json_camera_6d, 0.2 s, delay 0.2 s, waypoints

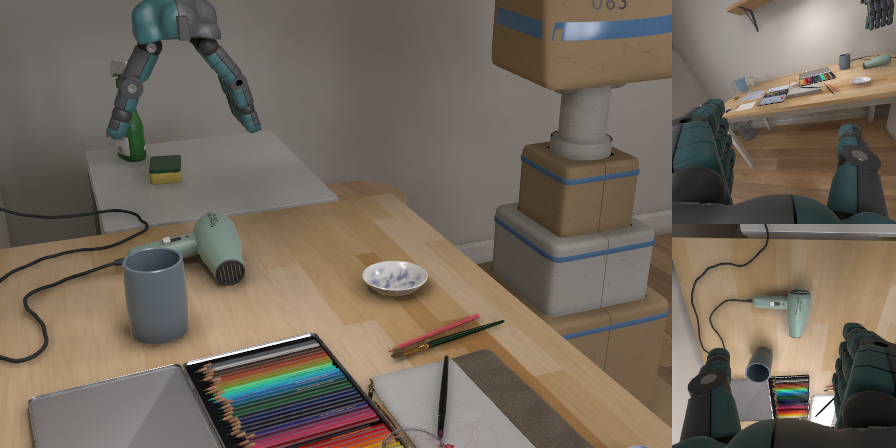R -224 -159 1212, 1 92 39, 94 -14 30, 156, tips 0 -96 181, 43 93 184, 14 93 184, -14 93 184, -43 93 184. L 764 -77 1131, -81 37 -45, -51 -7 86, 156, tips 0 97 180, 43 -93 183, 14 -93 183, -14 -93 183, -43 -93 183. Camera 588, -1 -92 -39
{"right": {"position": [-0.224, -0.159, 1.212], "rotation": [-0.336, -0.365, 0.868, 0.942, -0.145, 0.303], "gripper": 0.156, "thumb": [0.000, -0.096, 0.181], "index": [0.043, 0.093, 0.184], "middle": [0.014, 0.093, 0.184], "ring": [-0.014, 0.093, 0.184], "little": [-0.043, 0.093, 0.184]}, "left": {"position": [0.764, -0.077, 1.131], "rotation": [-0.285, -0.928, -0.240, -0.505, -0.068, 0.860], "gripper": 0.156, "thumb": [0.000, 0.097, 0.180], "index": [0.043, -0.093, 0.183], "middle": [0.014, -0.093, 0.183], "ring": [-0.014, -0.093, 0.183], "little": [-0.043, -0.093, 0.183]}}

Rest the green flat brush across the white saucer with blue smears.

{"right": {"position": [-0.219, -0.153, 1.203], "rotation": [-0.336, -0.365, 0.868, 0.942, -0.145, 0.303], "gripper": 0.144, "thumb": [0.000, -0.085, 0.181], "index": [0.043, 0.082, 0.184], "middle": [0.014, 0.082, 0.184], "ring": [-0.014, 0.082, 0.184], "little": [-0.043, 0.082, 0.184]}, "left": {"position": [0.764, -0.077, 1.131], "rotation": [-0.285, -0.928, -0.240, -0.505, -0.068, 0.860], "gripper": 0.156, "thumb": [0.000, 0.097, 0.180], "index": [0.043, -0.093, 0.183], "middle": [0.014, -0.093, 0.183], "ring": [-0.014, -0.093, 0.183], "little": [-0.043, -0.093, 0.183]}}
